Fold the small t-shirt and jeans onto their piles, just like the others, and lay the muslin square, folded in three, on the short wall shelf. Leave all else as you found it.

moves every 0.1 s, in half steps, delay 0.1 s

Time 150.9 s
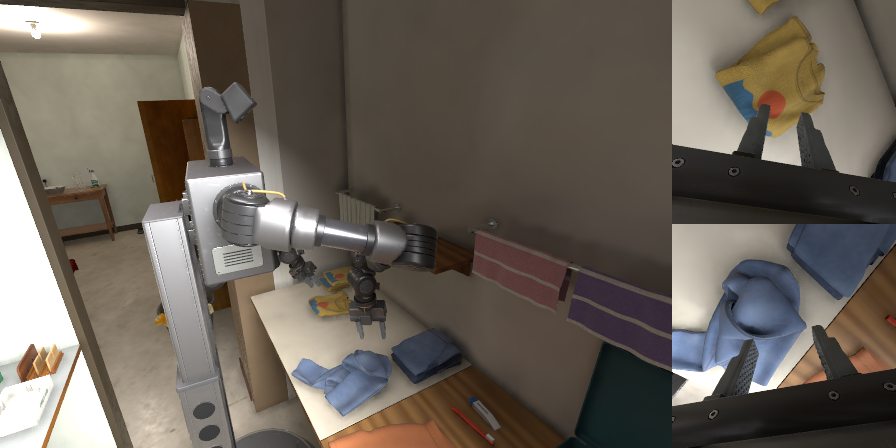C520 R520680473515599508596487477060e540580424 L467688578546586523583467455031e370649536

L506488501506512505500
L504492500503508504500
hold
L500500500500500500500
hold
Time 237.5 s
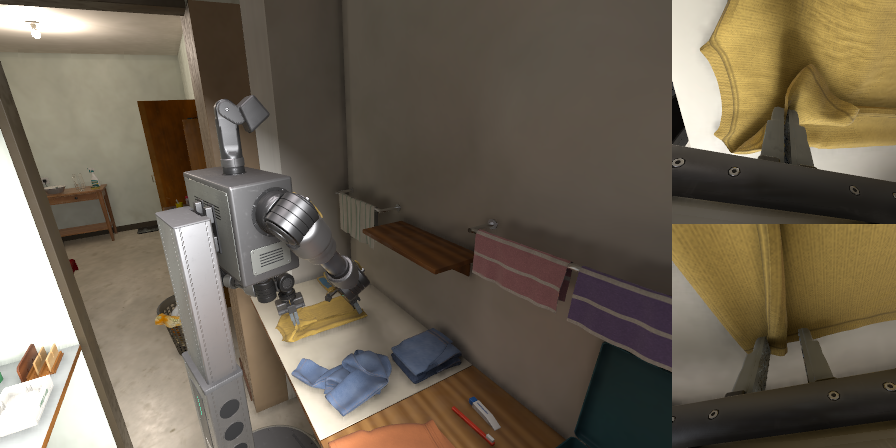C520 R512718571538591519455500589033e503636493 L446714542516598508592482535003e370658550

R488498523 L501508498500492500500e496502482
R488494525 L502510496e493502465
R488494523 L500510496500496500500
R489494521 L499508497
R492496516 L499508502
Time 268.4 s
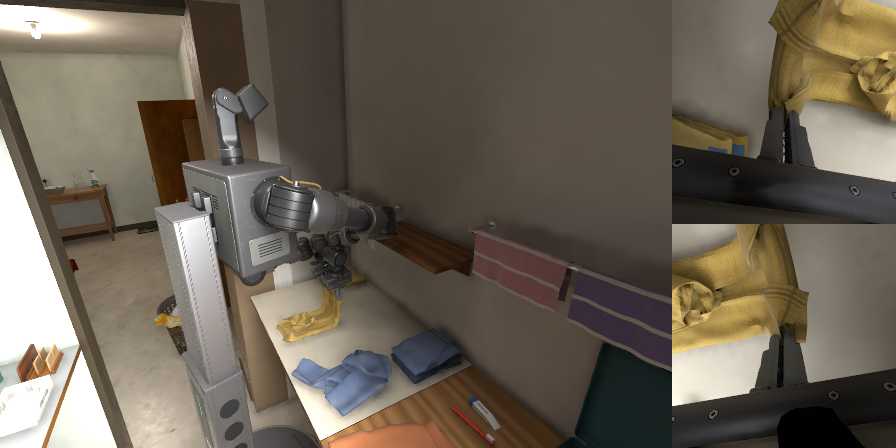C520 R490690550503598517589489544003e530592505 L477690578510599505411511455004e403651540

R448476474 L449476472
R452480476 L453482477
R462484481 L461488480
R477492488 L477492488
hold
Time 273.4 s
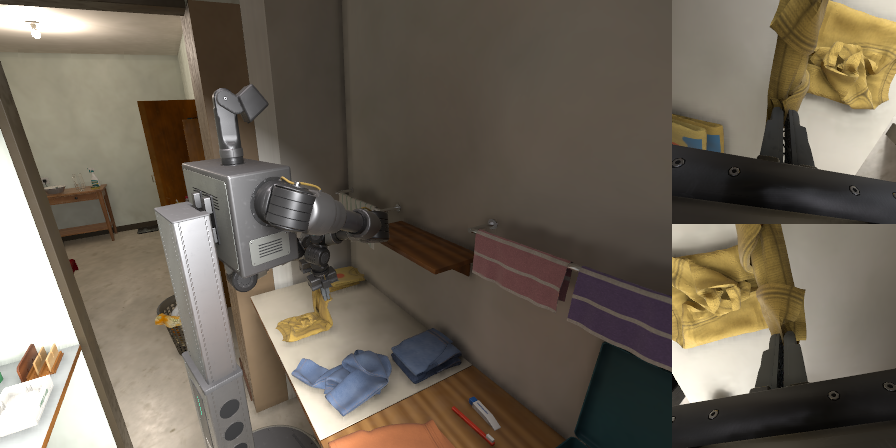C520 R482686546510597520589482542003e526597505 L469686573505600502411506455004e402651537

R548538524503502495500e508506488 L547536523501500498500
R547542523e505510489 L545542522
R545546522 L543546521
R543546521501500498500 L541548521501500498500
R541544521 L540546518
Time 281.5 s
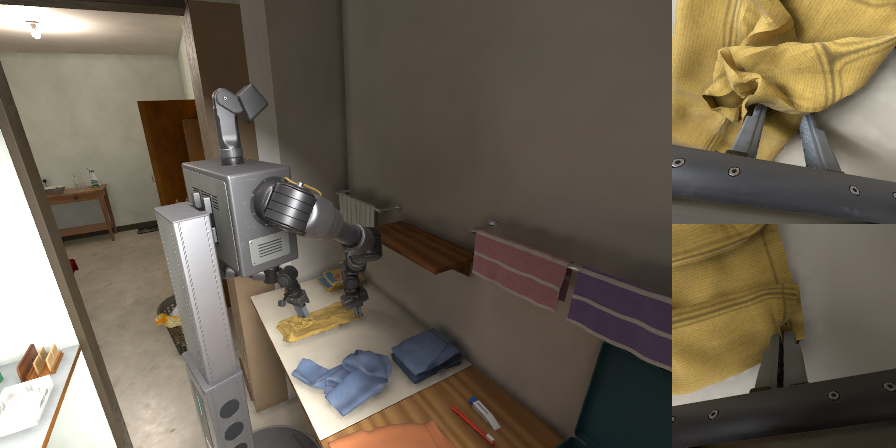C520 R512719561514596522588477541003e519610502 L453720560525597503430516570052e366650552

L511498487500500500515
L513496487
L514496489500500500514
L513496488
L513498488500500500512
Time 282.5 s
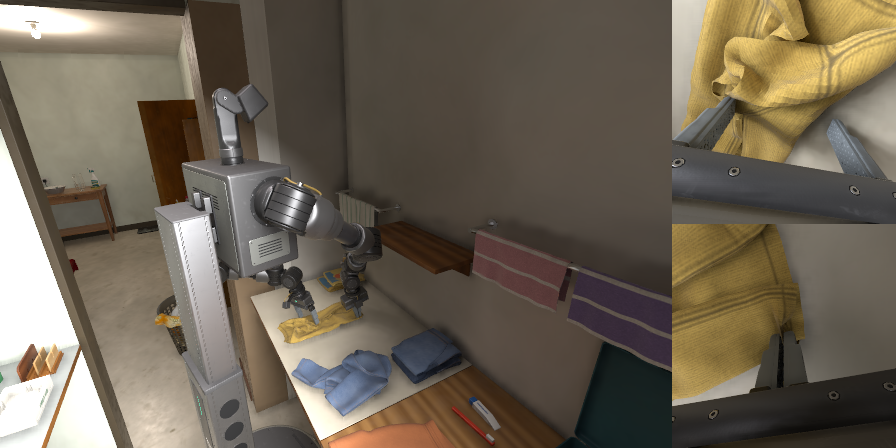C520 R512719561514596522588477541003e519610502 L459718555525597503430516570106e370651552

L504498496
L502500496
hold
hold
hold
L498490499499498502496
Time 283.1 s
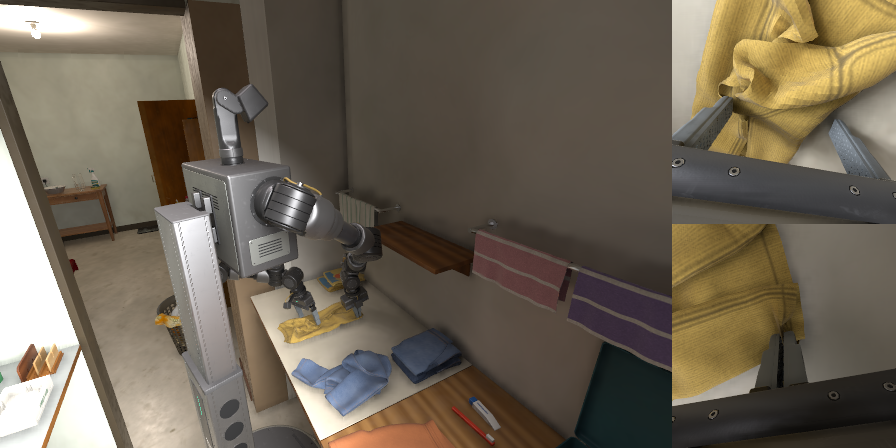C520 R512719561514596522588477541003e519610502 L459718554525597503430516570106e370651552

L497480501498494504490
L497470501495490506500
L496464503494488508490
L495458502494486508500
L494454504496486509494
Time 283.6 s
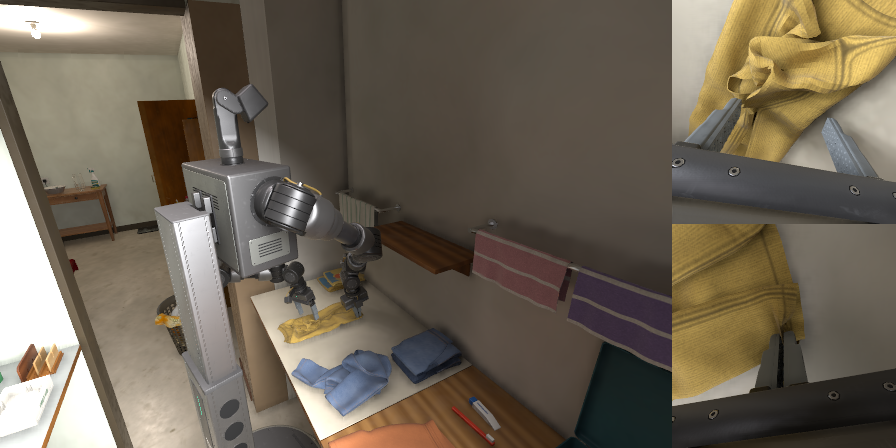C520 R512719561514596522588477541003e519610502 L458711555520598501424515563089e374652540

L492456503495486511500
L492460503496488509497
L495466502496490507500
L497472501497492505500
L499484502
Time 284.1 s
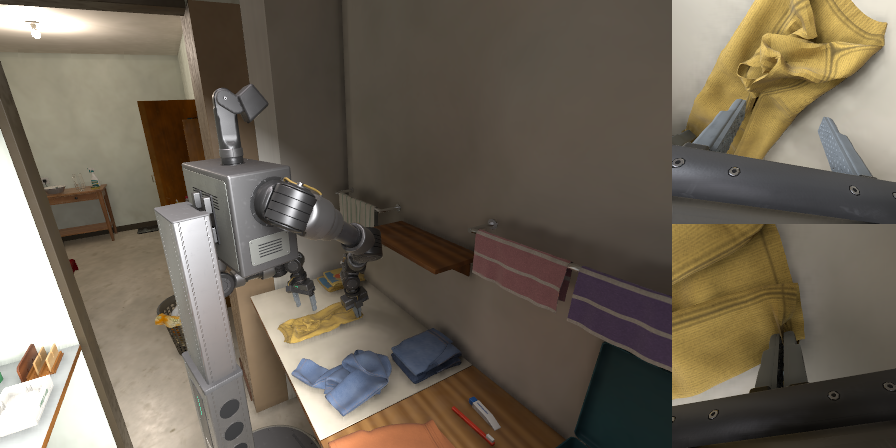C520 R512719561514596522588477541003e519610502 L457702555514599499417512555080e382652523

hold
hold
L500500500
hold
L502500501499496502497
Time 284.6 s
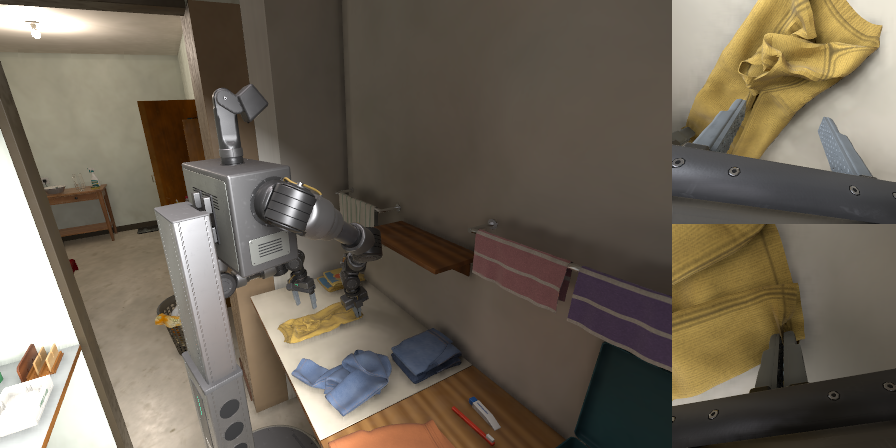C520 R512719561514596522588477541003e519610502 L457701555513599499417512554080e383652523

L505500507497488501507
L512502513497478501490
L517504520498470499494
L521504524497466501488
L522504527497460501500
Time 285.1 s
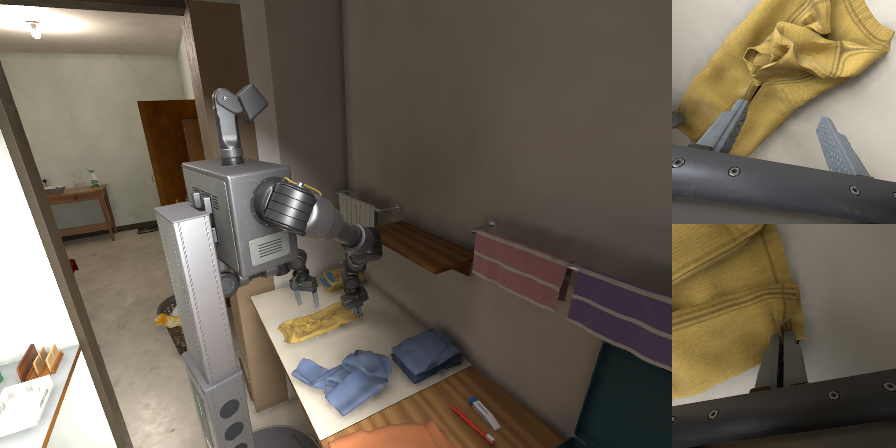C520 R512719561514596522588477541003e519610502 L460702559513599499408512538071e385652526

L525504526497458501487
L523504525497458501500
L522504527497460501495
L521504526497464501500
L518504522497470501497
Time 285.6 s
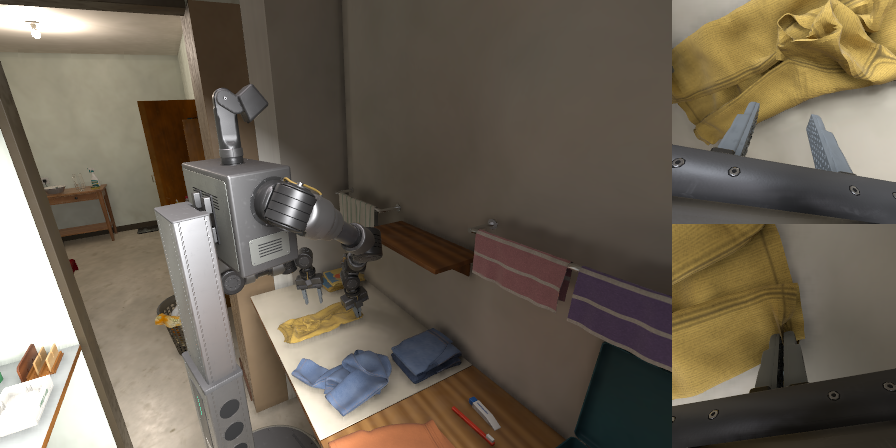C520 R512719561514596522588477541003e519610502 L465703565512599501401512504053e389653534

L514504516498476499500
L511502510500484500500
L504500504500492500500
hold
hold
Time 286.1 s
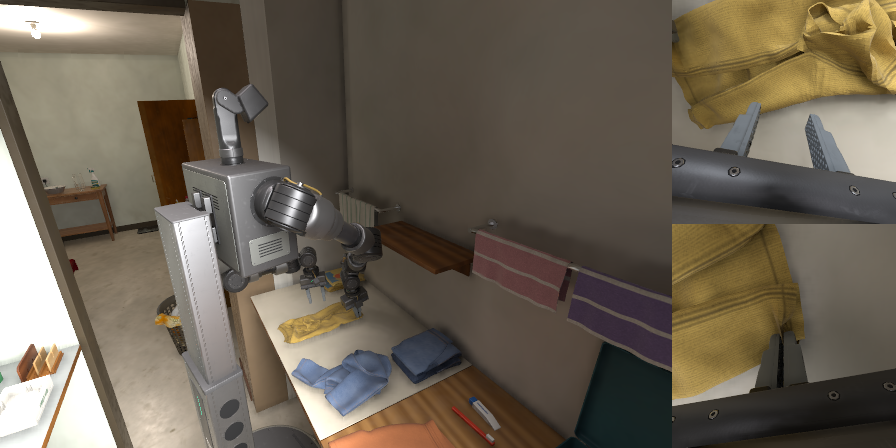C520 R512719561514596522588477541003e519610502 L468704568511599502401512491050e391653536

hold
L511502505499496502503
L524506514499492502495
L538508523498488504500
L546512529498486504493
L553512533496482503500
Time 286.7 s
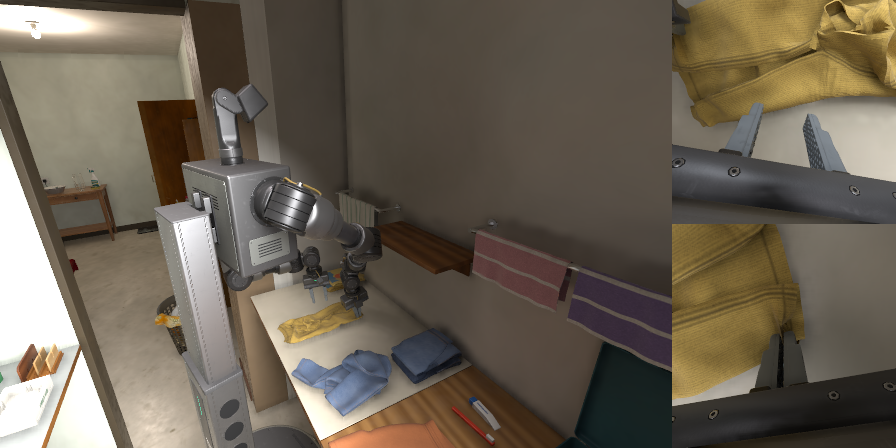C520 R512719561514596522588477541003e519610502 L473705571510600501402510485042e398652541

L557514538496480504496
L560516537496480504500
L561516539497480505496
L560516537497480505500
L561512535497480505500
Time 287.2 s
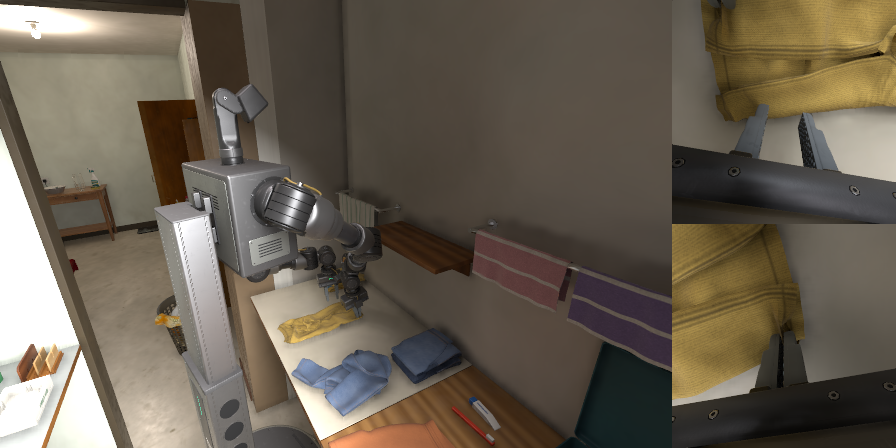C520 R512719561514596522588477541003e519610502 L487709580505600499405505469034e415647552

L555510532496482503500
L548508529496484503496
L538508523498488504500
L531506518499490502500
L517504511
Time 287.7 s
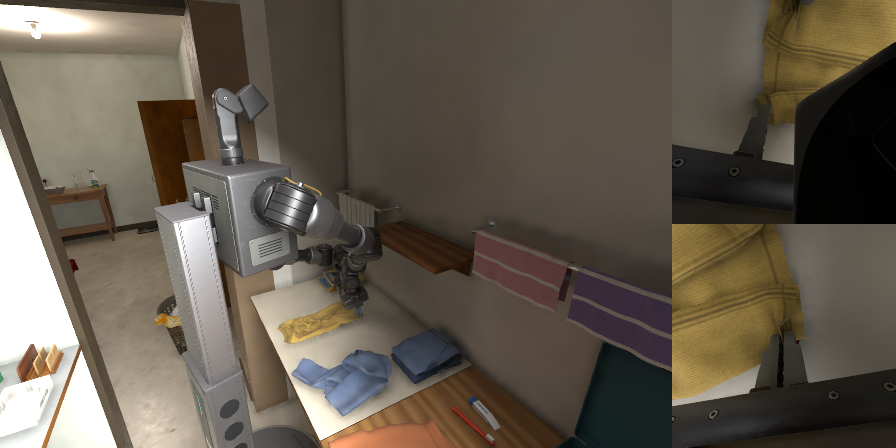C520 R512719561514596522588477541003e519610502 L499712587502600497410500456030e429639560

hold
hold
hold
hold
L493508501500500500503
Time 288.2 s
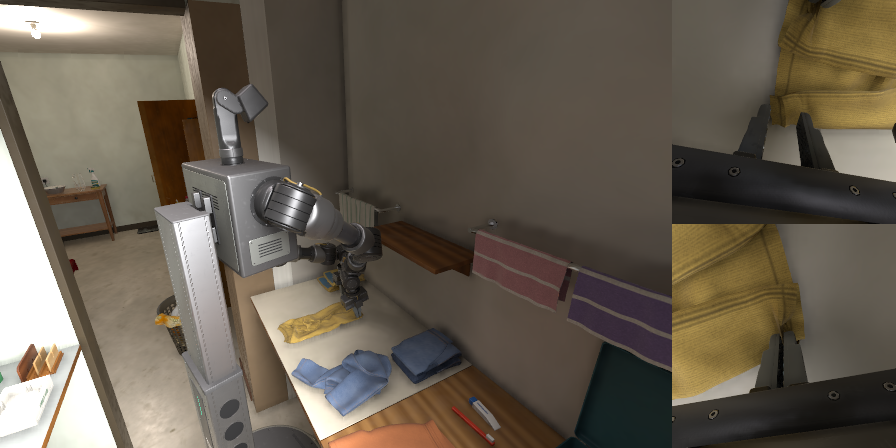C520 R512719561514596522588477541003e519610502 L500712588502600497411501455030e430639560

L487518503
L483526503
L485526504500500500495
L490524502
L497522501e505498498
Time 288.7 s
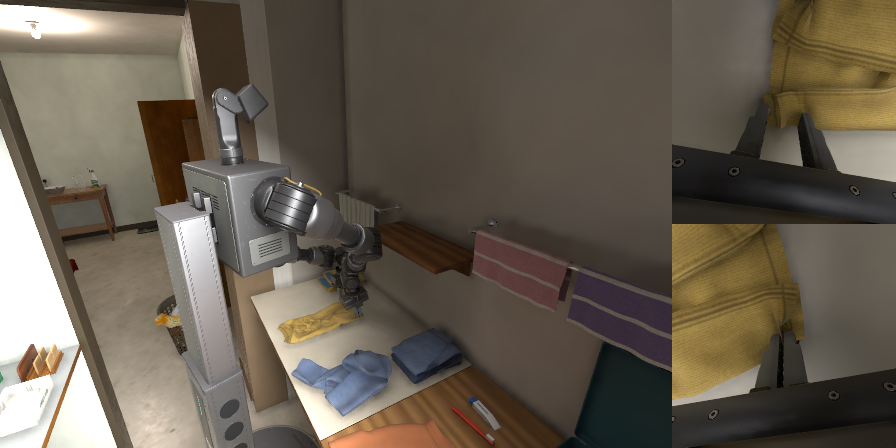C520 R512719561514596522588477541003e519610502 L497717589502600497411500455030e428639561

L502518501
L502514501
L500510500
L500508500
hold
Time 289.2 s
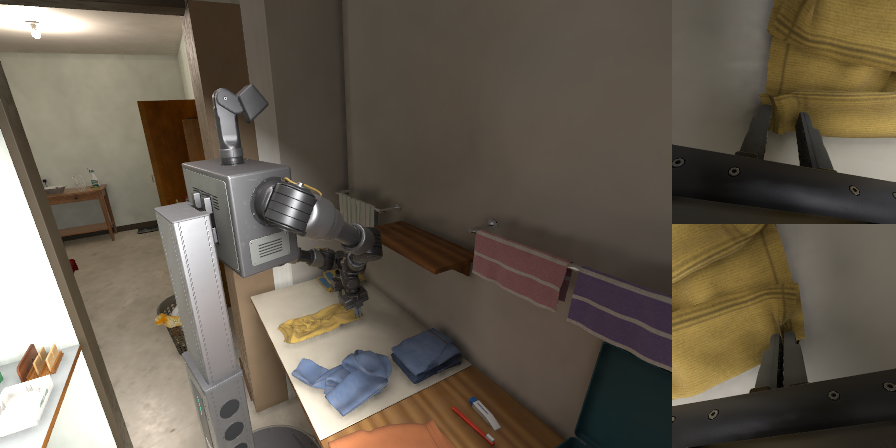C520 R512719561514596522588477541003e519610502 L498721589502600497411500455028e430639561

hold
hold
L500502500500500500497
L498502499
hold
hold
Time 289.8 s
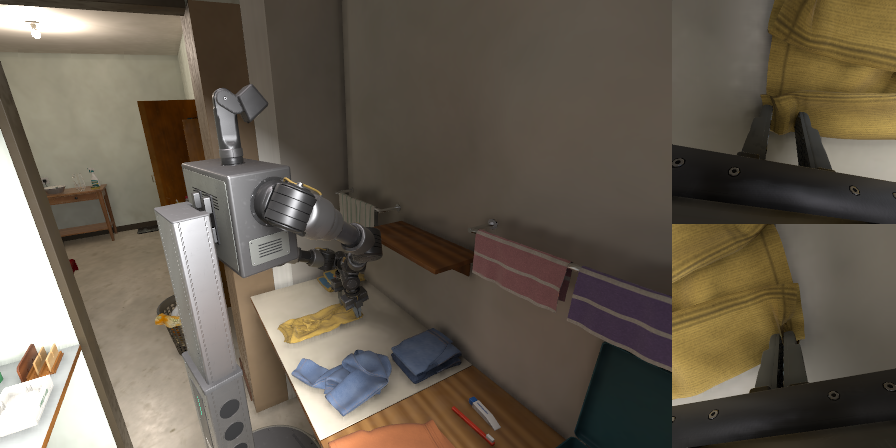C520 R512719561514596522588477541003e519610502 L498721589502600497411501455025e430639561

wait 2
L498502499500500500497
L496502498500500500496
L495502497499500502496
L495502497
L495502497500500500494
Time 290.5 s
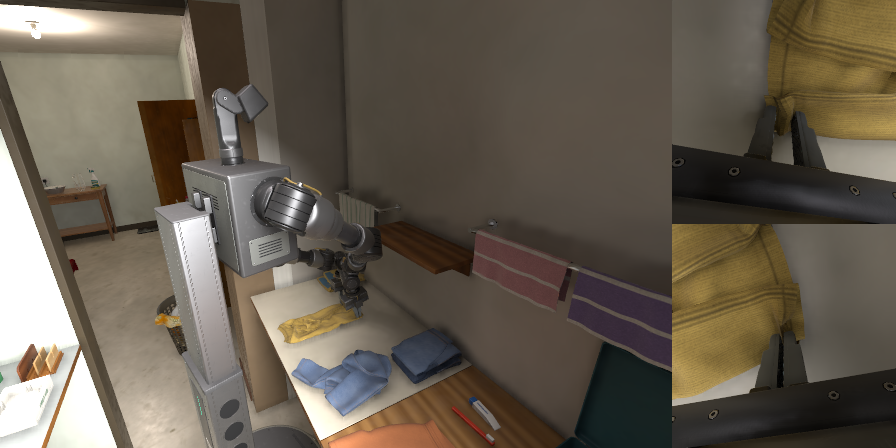C520 R512719561514596522588477541003e519610502 L497721589502600497411501455018e429639561

L493502496500500500500
L491502496500500500496
hold
L493504496500500500497
L495502497
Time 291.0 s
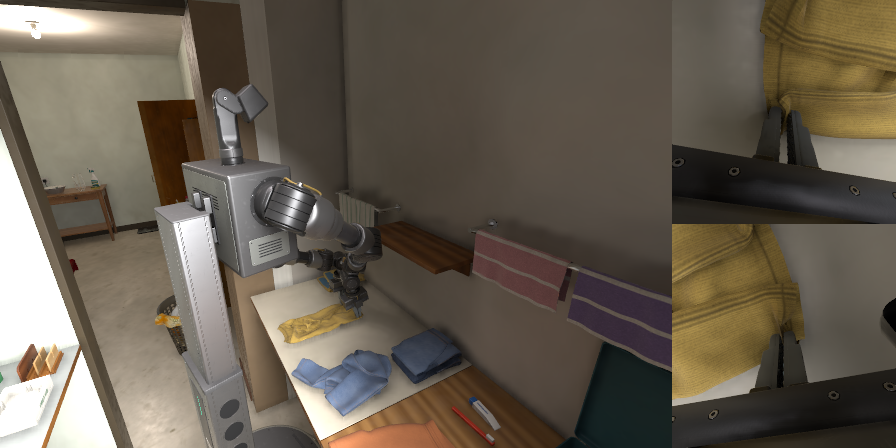C520 R512719561514596522588477541003e519610502 L496721588503600497411501455005e428640560

L493502496
hold
L495504497
L496504498499500502490
hold
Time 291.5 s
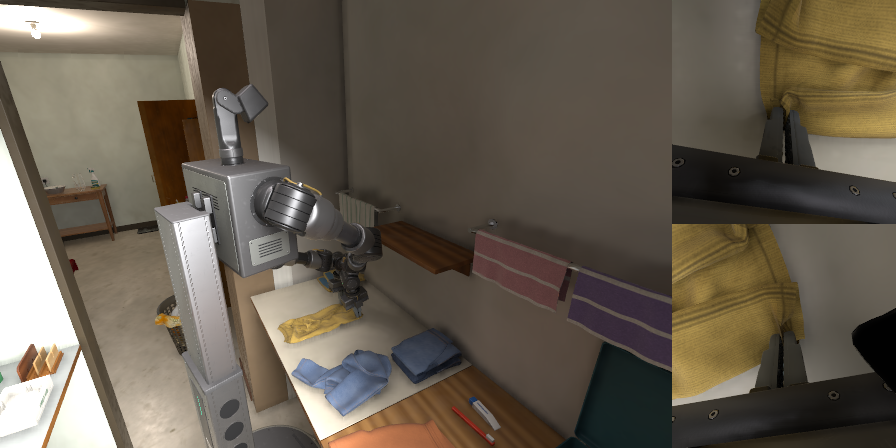C520 R512719561514596522588477541003e519610502 L495721587503600497411501455004e427641559

L496502498
hold
hold
hold
R491486496e509486504 L491486496502500501500
R480472490 L484470492
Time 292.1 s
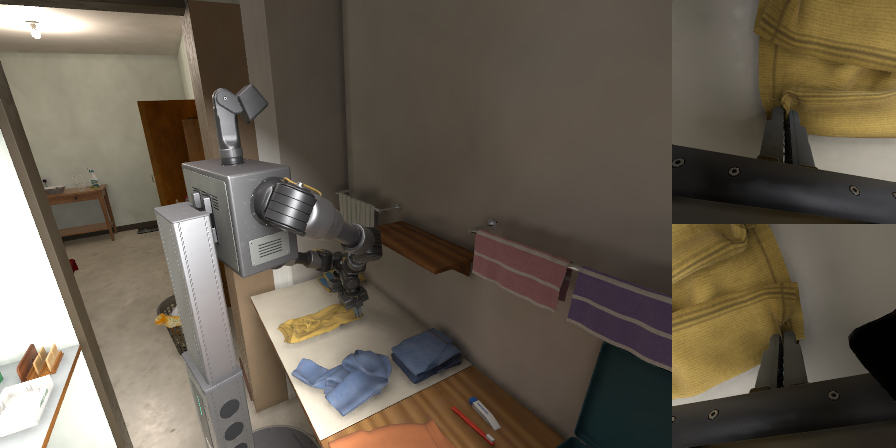C520 R512719561514596522588478541003e519610502 L495720587502600497411501455004e426641559

R470456483499500502500 L479450489504500500500
R466452479 L477440488505500498500
R463444479 L476436486505500498500
R462444477499498502500 L476440486505500498500
R466446479 L473446487504500497500
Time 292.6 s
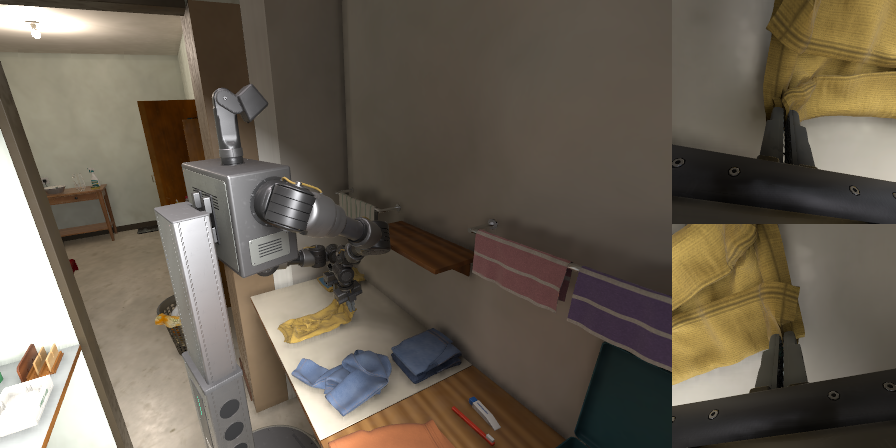C520 R503706556513597522588478541003e526603501 L489706584504600501411504455004e416647553

R470452480496500503500e516474504 L471452486502500496500
R469454482496500503500e510476507 L468454484502500496500
R467456481496500503500e508478506 L468454479502500496500
R467458481498500504500e506482505 L466458479502500496500
R464460482498500504500 L465462476502500496500
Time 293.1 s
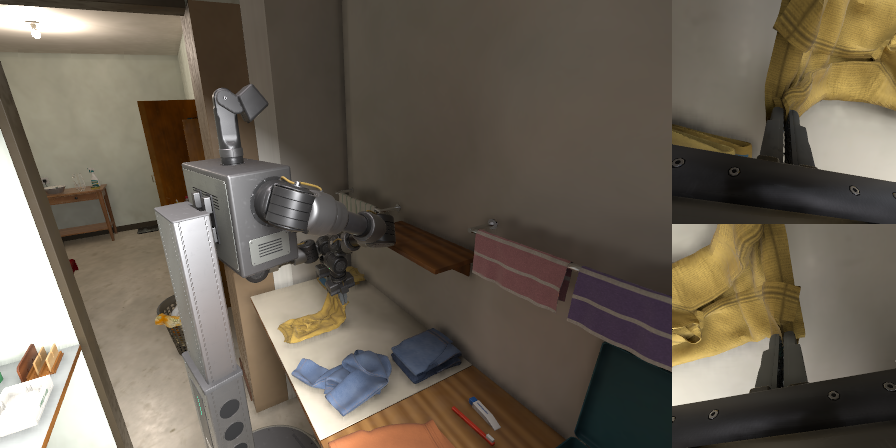C520 R496695552511597521589481542003e530598502 L482695580508600503411508455004e407650547

R462464479498498504500 L461464476
R460468478 L461466476501500498500
R457472474498500504500 L459470475501500498500
R453476472 L457476474e458506481
R453482472496500503500 L453482472
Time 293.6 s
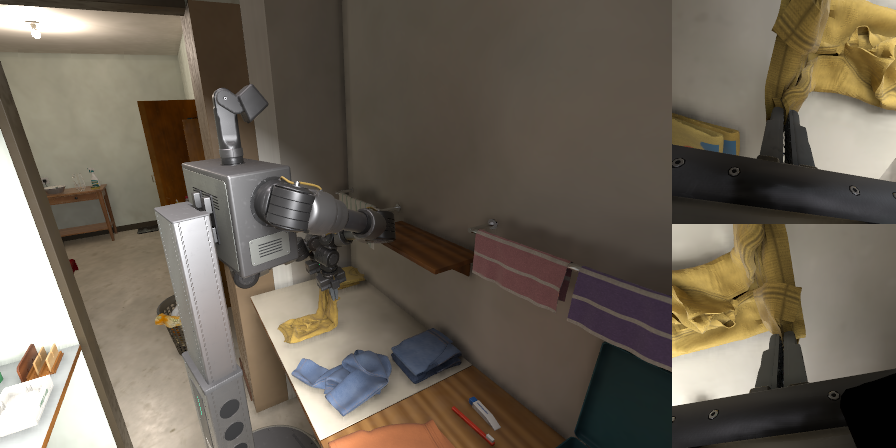C520 R486687546508598520589484543003e529596503 L472687574509599505411511455004e398652541

R453488474496500503500 L456490471500500500500
R454498475497498505500 L457500474
R457506474497498505500 L459508475
R460518473497500505500e485518504 L459516475499500502500
R460526473496500507500 L459524475498500504500
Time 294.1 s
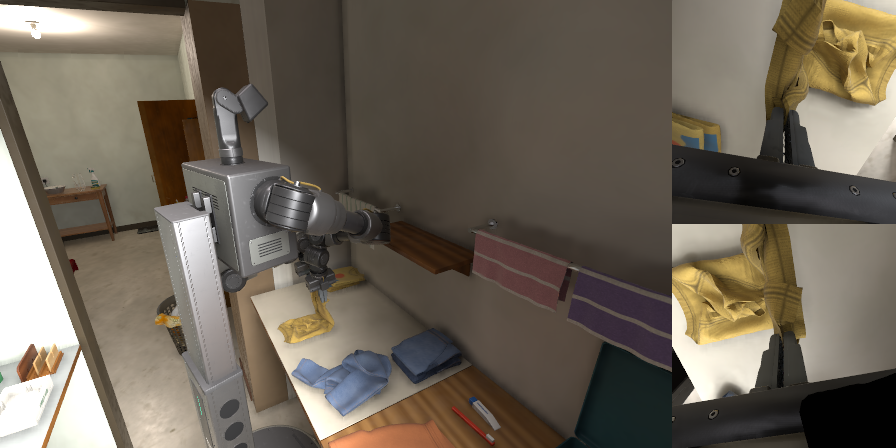C520 R475687539504598518589488543003e525599505 L462687567509599504411510455004e387653536

R461530476496498507500 L457530479497500505500
R460532478496498507500 L459532479497500505500
R460534478497498505500 L462534479
R462534479497500505500 L463534479498500504500
R465534480 L463536479498500504500
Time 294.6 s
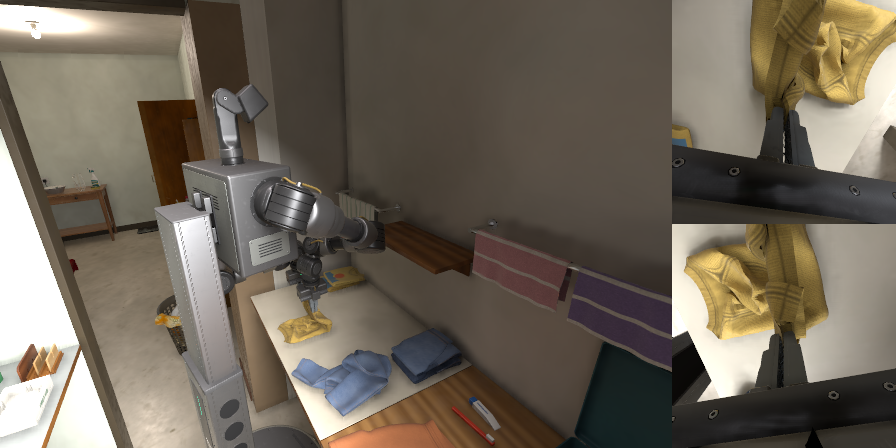C520 R465695534499599515589494545003e521606504 L452695562506600503411506455004e377653532

R465534480498500504500 L465536480498500504500
R465536480498500504500 L463540479498500504500
R465540480498500504500 L462540479498500504500
R465542480498498504500 L463540479498500504500
R467542481498498504500e478526491 L465540480
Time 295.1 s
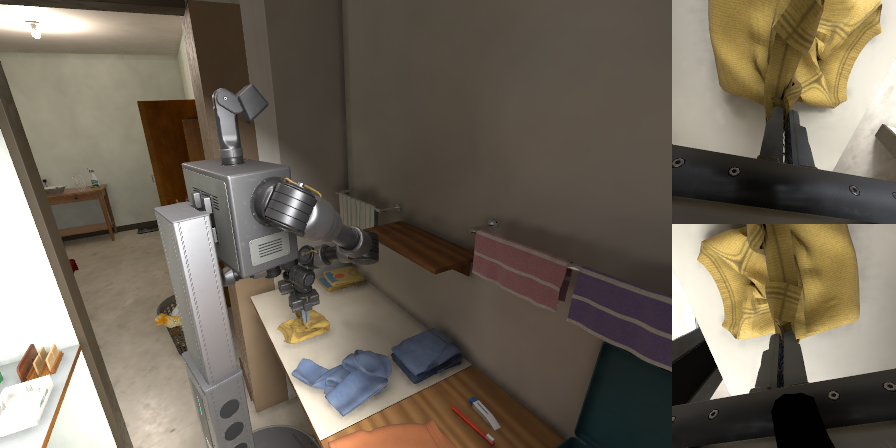C520 R457705529497599513589497545003e515615501 L443704557503600501411503454004e368651531

R469540482 L469538482498500504500
R472536484498500504500 L472534484
R479530487 L479528487
R485522490 L484524492499502502500
R492512494 L491514496
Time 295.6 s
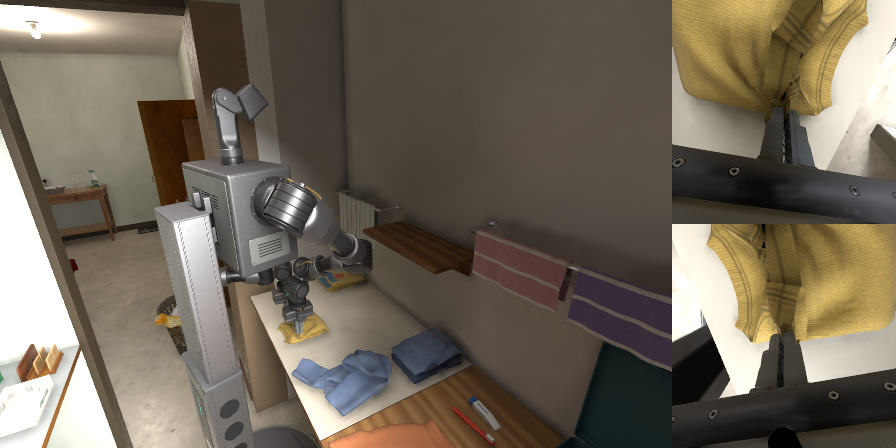C520 R451713526494599512589499545003e510620499 L437712553501600500411501455004e362650531

hold
R500500500
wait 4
R502500501500500500508 L502500501500500500514
R502500501502500501525 L502500501500500500523
R503500504 L504500500
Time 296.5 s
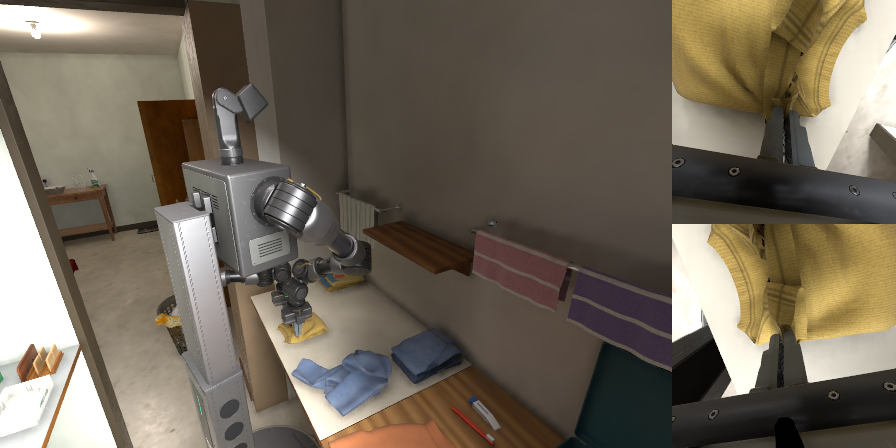C520 R450713525494599512589500545010e510621498 L436713553500600500411500455017e362650531

R503500504502500501526 L506500501500500500518
R503500504 L506500501
R504500502502500501508 L504500500500500500509
R504500502 L503500499
hold
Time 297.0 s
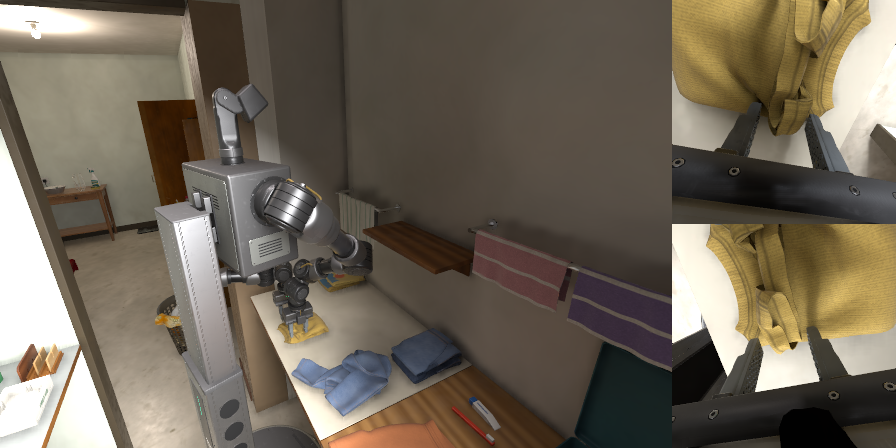C520 R451713526494599514589500545050e511620498 L438713553500600500411500455050e363650532

R498504499 L498502499
R493510496 L494506495
R486514493 L487508494
R482514491 L482510491
R477512488 L477508488
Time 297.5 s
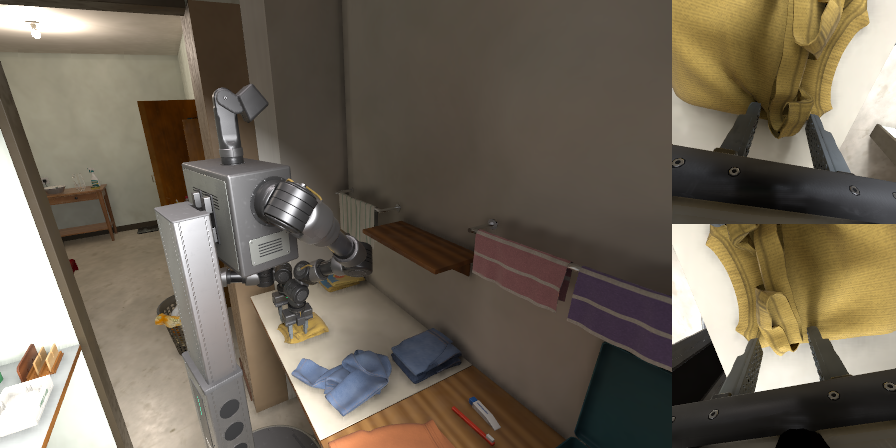C520 R449715525493599514589500545050e509622497 L436714552500600500411500455050e361650532

R471510486 L471506486
R464506482 L466504483
R461502480 L462504481
R457500479e472528484 L461502480
R461502480 L460502482
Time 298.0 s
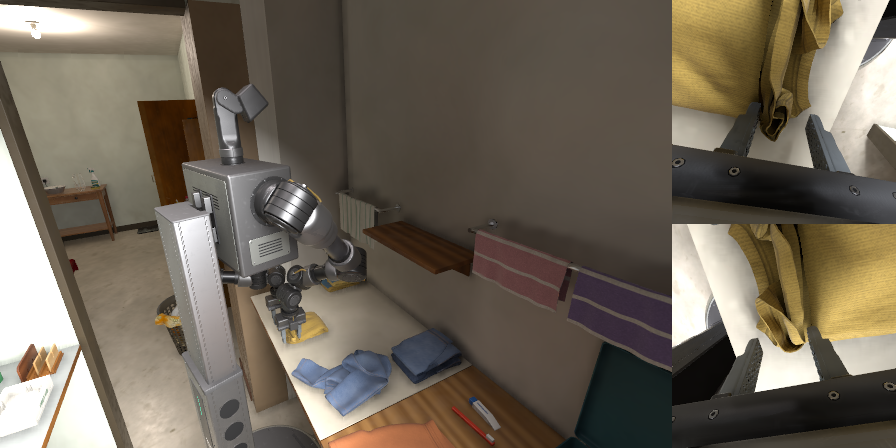C520 R441717521493599514589500545050e503627496 L429716549500600500411501455050e353647532

R470502483 L468502484
R480500490 L479500489
R491488496 L493490496
R498474499 L500478500
R504458502 L504462502
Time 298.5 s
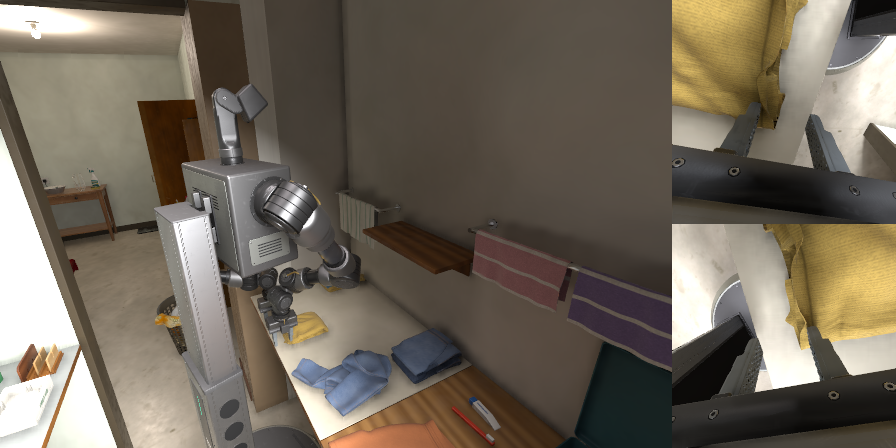C520 R436716519493599514589500545050e501629494 L423715546501600500411501455050e348645531

R505450503 L504454502
R505452503 L504454500
R504462502e503478526 L504464502
R502478501e501480525 L502478501
hold
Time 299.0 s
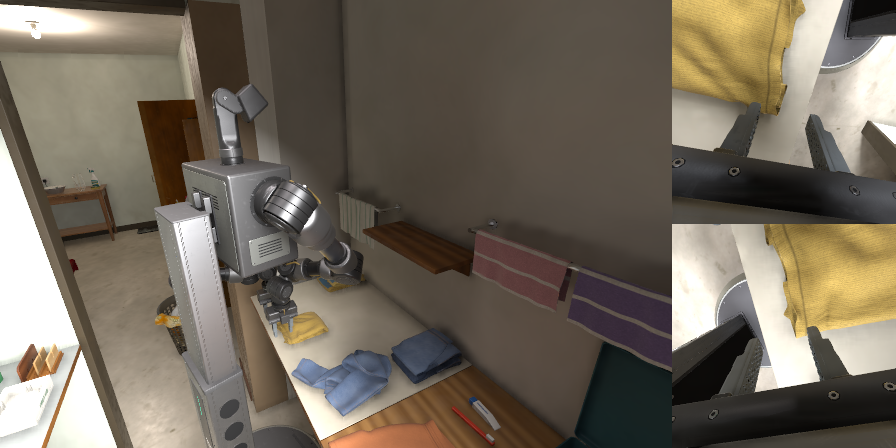C520 R437705519493599514589500545050e502625499 L424705546501600500411501455050e348645527

R500498500
hold
hold
R506498496 L509498509501494498500
R512496495 L516494521500488496500
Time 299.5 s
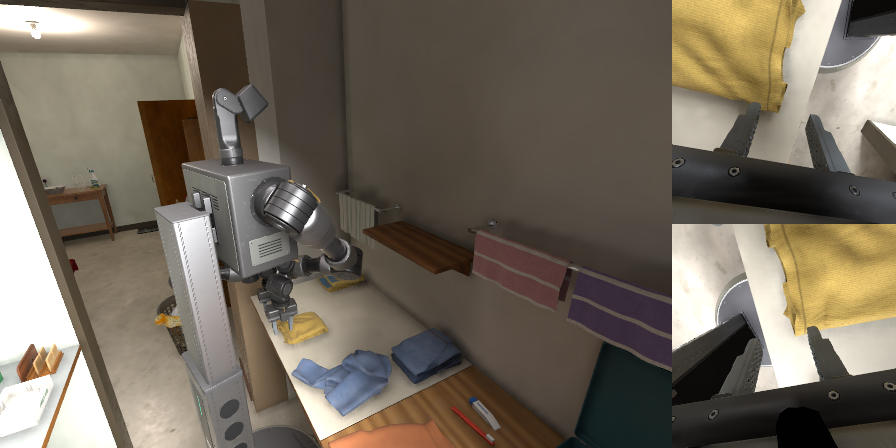C520 R437705519493599514589500545050e502625499 L424704546500600500411500455050e349645527

R520494492 L524490532500482496500
R524494492 L528488538500478496500
R527494491 L533488546503476495500
R529494492 L533488550502474492500
R530492490 L535486555502470492500
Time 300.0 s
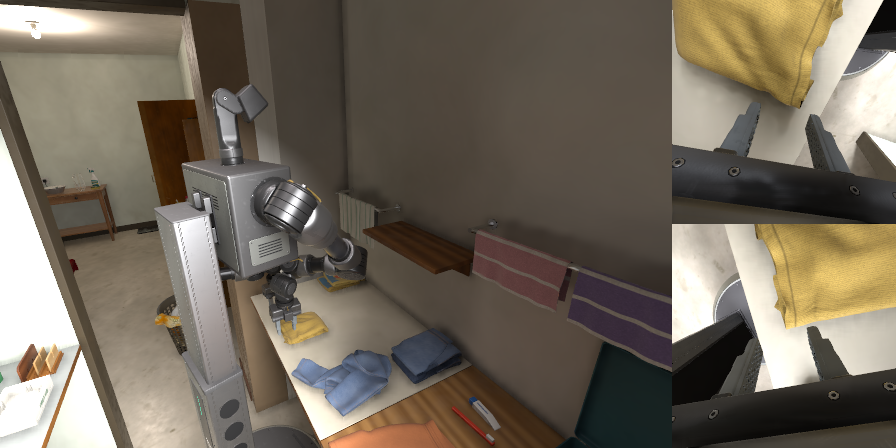C520 R443703517493599514589500545050e508624497 L431702556505600501421505439050e357648524

R532490489 L539486560503468490500
R533490487 L542484563502468492500
R536492487 L544486564502468492500
R534492486 L546486565502466492500
R534492486 L543490566502466492500
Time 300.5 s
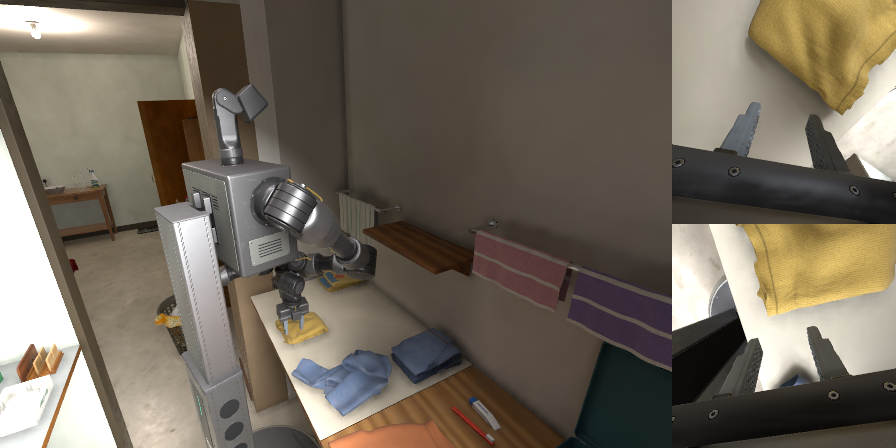C520 R450701514493599514589500545050e516622493 L440699570511599504439510421050e370651526

R531492487 L542492563502468492500
R532494485e532486485 L542494563500468491500
R529494481 L542496563500470491500
R529496481502500501500 L543500562498470490500
R529496481 L545502563497470492500
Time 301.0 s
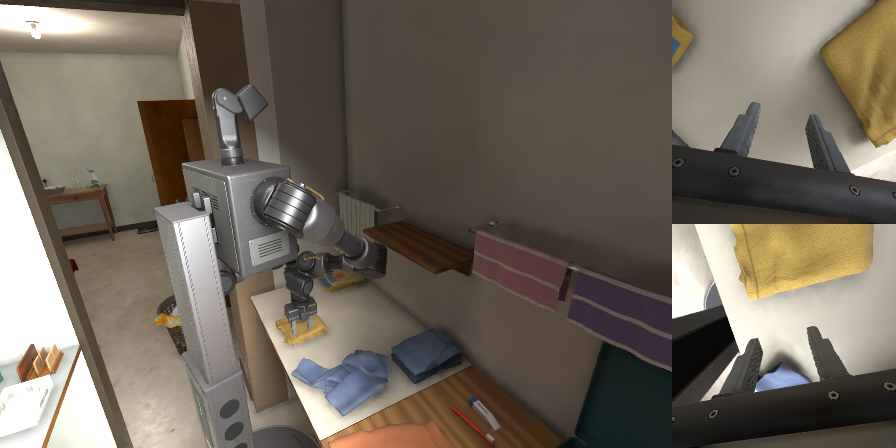C520 R458699510493599514589500545050e523619489 L450697586517598508463514408050e384653532

R532494480504500502500 L547502566498468490500
R530494479504500502500 L552502571496466489500
R529494477505500503500 L553504573496464489500
R529496477505500503500 L555502574495464488500
R530494475505500503500 L556502577495464488500
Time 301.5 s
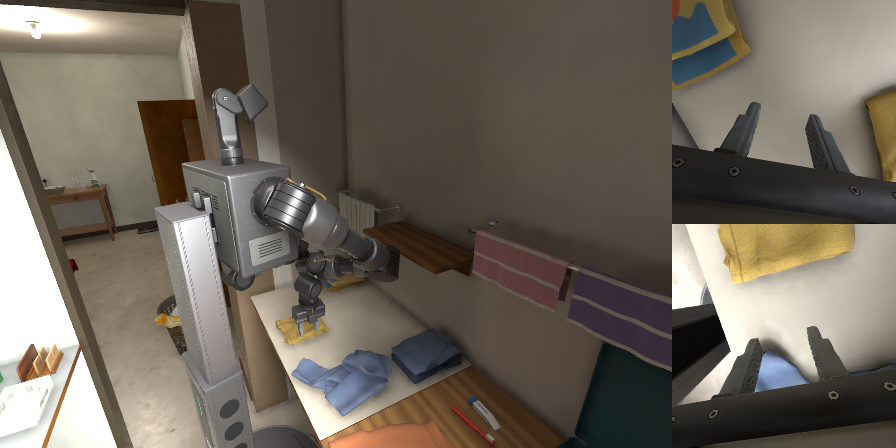C520 R465698506492598517589499545050e533618478 L463698603523597510492512401050e400652541

R529496477505500503500 L555502574495466488500
R528496476507500504500 L550502574496468489500
R527496478507500504500e537490431 L549502572495468488500
R527496478507500504500e534488432 L548504569495468488500
R525496481507500504500 L546504561496470489500e562470538
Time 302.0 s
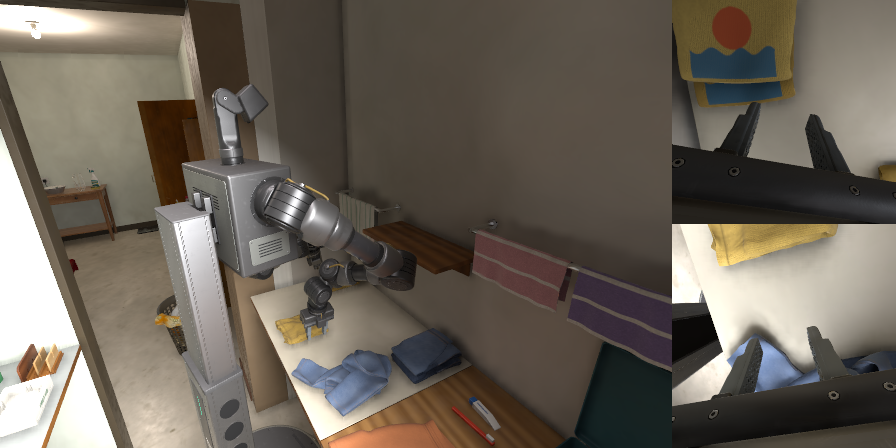C520 R472697500489597522589499546050e541615463 L476699621529595512521506402050e418646551

R523496480504500504500 L543506557498474490500
R520496483504500504500 L540504549497476492500
R519496485505500503500 L535504542497480492500
R515496487 L527502536498482495500
R512496490504500502500 L520502528498486495500
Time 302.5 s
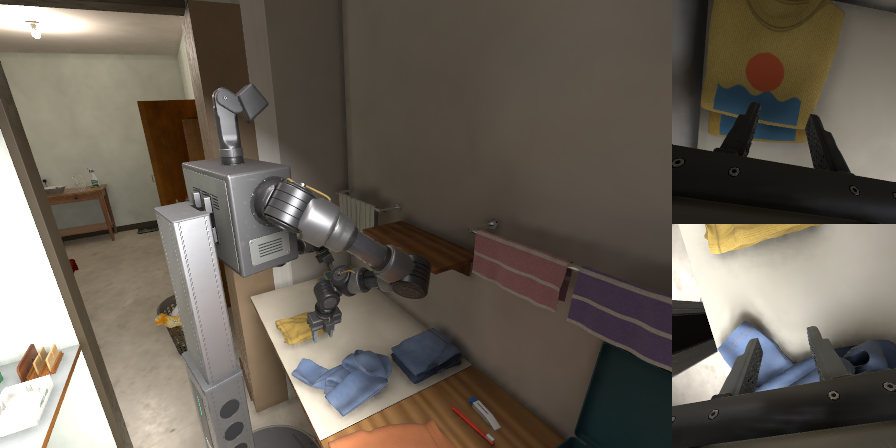C520 R478696495487596526589500546050e546613449 L486701634533593516541501409050e429639560

L509500518
hold
hold
hold
L504508504
L513514511
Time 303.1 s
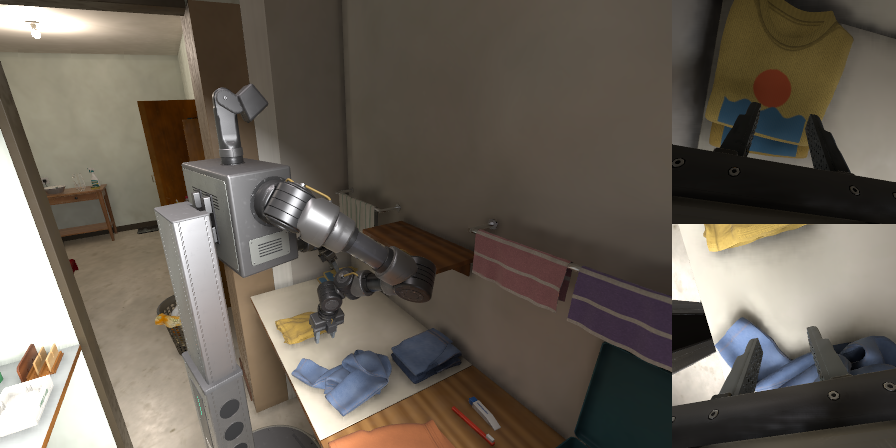C520 R479696495486595527589500546050e546613446 L487701637534593517545500411050e430638562

L521522517
L523524521
L522528522
L519528521
L516528517
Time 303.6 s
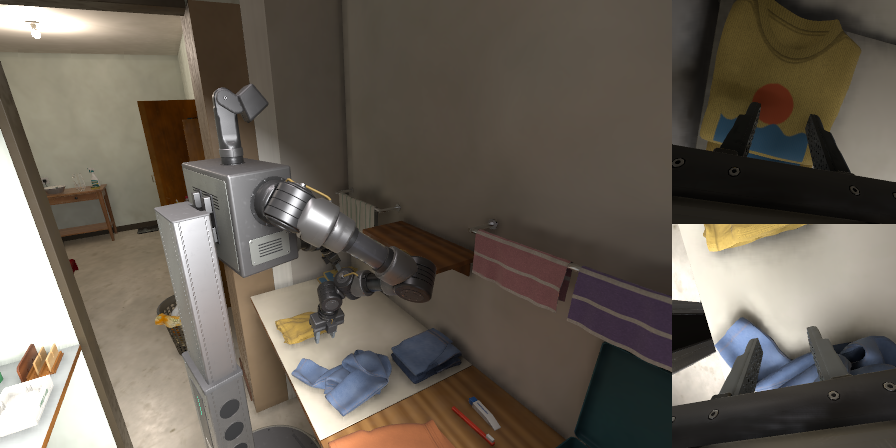C520 R479696495486595527589500545050e546613446 L492707641534593517545500411050e434633571

L512526513
L506520510
L503518504
L502518501
L502522501
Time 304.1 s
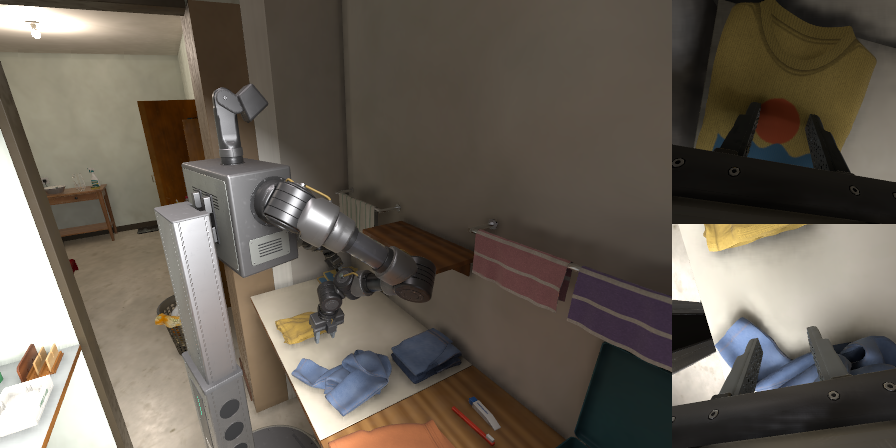C520 R479696494486595528589500546050e546613446 L494712644534592517545500411050e435628577

L503524504
L503524504
hold
hold
hold
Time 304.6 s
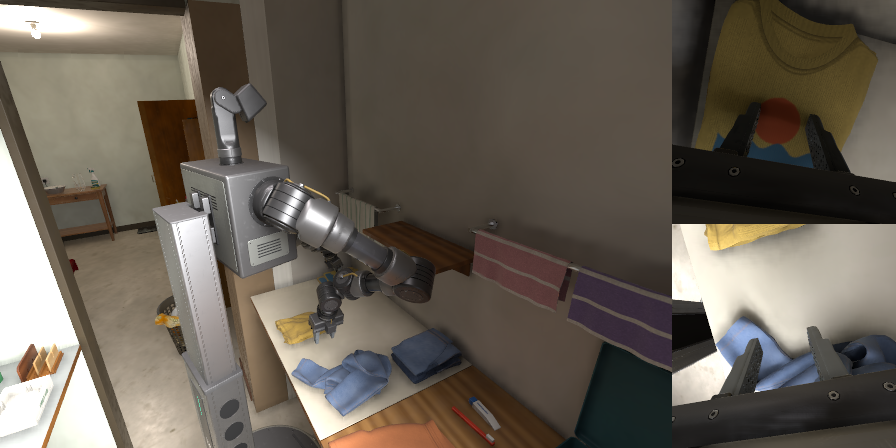C520 R478696494486595528589500546050e546613446 L494713644534593517545500411050e435627579

L503512504
L502508501
L502506501
L500504500
L495504497
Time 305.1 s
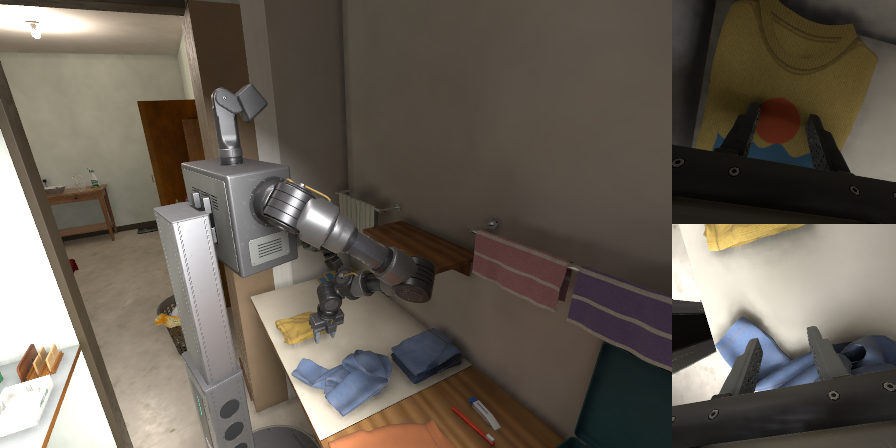C520 R479696494486595528589500545050e546613446 L494713644534593517545500411050e435629578

L489504495498498499500
L482504491498496499500
L477506488498494499500
L473506487496494498500
L476506486496494500500
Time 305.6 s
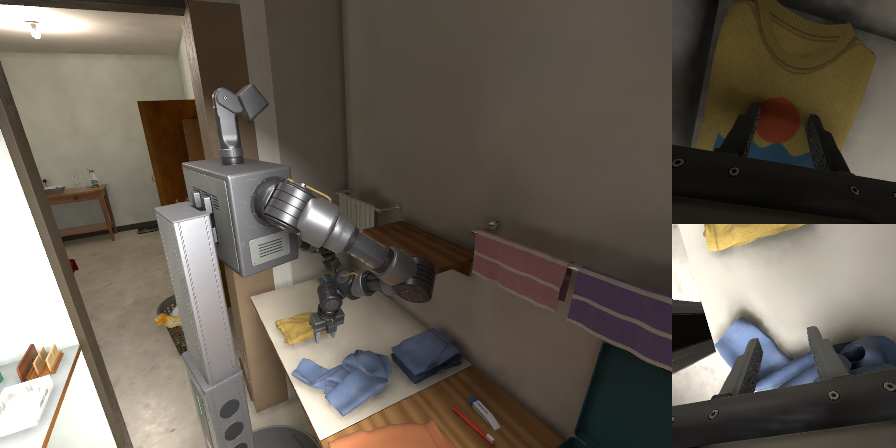C520 R479696494486595527589500545050e546613446 L491712642535592518548499412050e433633572

L479506489496494500500
L482508491
L487508494496496500500
hold
hold
